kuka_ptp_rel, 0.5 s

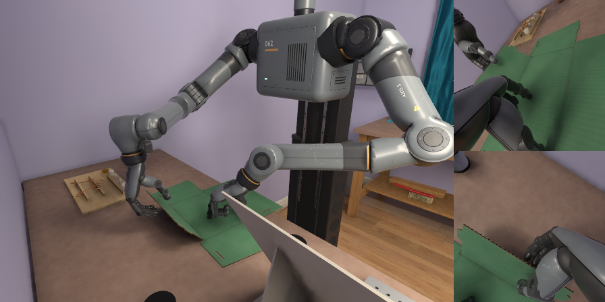R joints 48 21 -50 71 56 -87 51, 563 -43 71, -65 13 -75, 76 0 -65, 33, tips 17 22 123, 26 72 124, 6 72 125, -15 72 121. L joints 6 44 -55 117 16 -46 22, 412 61 16, 1 -2 -100, -72 70 -2, 63, tips 17 9 122, 28 -98 126, 6 -44 75, -13 -41 67. Torso joints 763. Base. Camera 780 574 445, -56 -76 -34, -80 60 -2

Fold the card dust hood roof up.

R: GRIP(19.5)
R: SET_thumb({thumb_x 0.0, thumb_y 5.9, thumb_z 0.0})
R: SET_index({index_x -0.1, index_y -7.8, index_z 0.0})
R: SET_middle({middle_x 0.0, middle_y -7.8, middle_z 0.1})
R: SET_ring({ring_x 0.9, ring_y -10.5, ring_z -0.1})
L: GRIP(60.5)
